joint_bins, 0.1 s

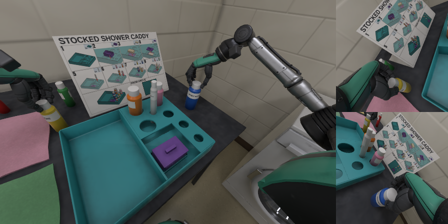R joints 64 73 -31 93 97 -79 -28, 540 -376 136, 0 0 -100, 74 67 0, 35, tips 15 21 125, 21 70 126, 4 72 126, -12 64 122, -28 67 109. L joints 104 54 -82 103 76 -66 29, 595 162 123, 0 0 -100, -93 38 0, 24, tips 15 -25 125, 21 -64 125, 4 -63 126, -12 -60 122, -27 -61 109. Torso joints 170. Base. Head -26 32. Camera 177 -39 397, 63 -37 -68, -42 -90 10

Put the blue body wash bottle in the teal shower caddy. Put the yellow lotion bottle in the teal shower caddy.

128 128 128 128 128 128 128 48 128 131 127 128 127 127 128 128 128 128 128 128 128 128 128 128 128 128 128 128 128 128 17 128 125 127 128 130 128 128 129 128 128 128 128 128 128 128 128 128 128 128 128 128
